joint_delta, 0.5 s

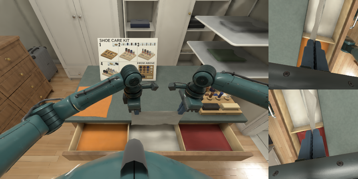R joints 63 54 -74 110 77 -85 -36, 421 -215 973, 0 10 -99, 100 0 0, 2. L joints 55 12 -64 96 58 -102 -19, 420 -11 973, 0 -10 -99, -100 0 0, 2. Torso joints 496. Base. Head 0 45. Camera 111 0 1426, 71 0 -71, 0 -100 0

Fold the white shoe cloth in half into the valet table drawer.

R460478462445454566477498 L462498468442457571463498 B500500500 E500500
